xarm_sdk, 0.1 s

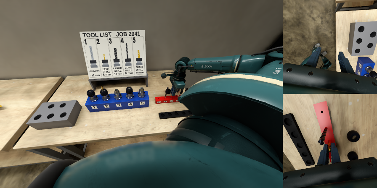R 296 -501 880, 0 0 -100, 83 -56 0, 9. L 493 266 1052, 0 0 -100, 64 -77 0, 50. Base. Head -40 46. Camera 91 -52 1328, 53 -45 -72, -64 -76 0
right.set_servo_cartesian([295.6, -501.4, 879.6, 180.0, 0.0, 56.1])
right.set_gripper_position(66)
left.set_servo_cartesian([492.8, 266.1, 1052.2, -180.0, -0.1, 40.0])
left.set_gripper_position(385)
base.move(0.0, 0.0, 0.0)
head.move(-40.1, 45.7)

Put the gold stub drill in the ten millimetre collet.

right.set_servo_cartesian([295.5, -501.4, 882.5, 179.9, -0.1, 56.2])
right.set_gripper_position(0)
left.set_servo_cartesian([492.8, 266.1, 1052.2, -180.1, -0.2, 40.0])
